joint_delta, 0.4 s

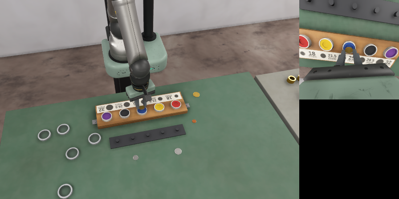R joints 15 18 19 134 -11 30 1, 392 17 58, 0 0 -100, 23 -97 0, 23. Torso joints 555. Base. Camera 1066 -98 919, -62 14 -77, 22 98 0

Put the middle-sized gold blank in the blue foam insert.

R496503496501495492506491 B500500500
